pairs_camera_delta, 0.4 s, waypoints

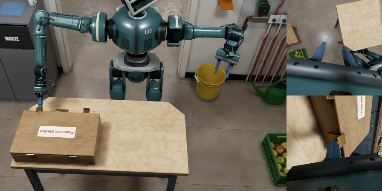R -598 69 1892, -4 100 6, 0 6 -100, 0. L 399 -112 1660, -20 86 47, -89 -35 27, 50. Base. Camera 1586, 3 -66 -75

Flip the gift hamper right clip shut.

R: position x=+2 y=-12 z=+9 rotation rx=-0.2 ry=-0.5 rz=+0.4 grip=+1 | L: position x=+0 y=+0 z=+0 | base forward=+0 left=+0 turn_left=+0.0
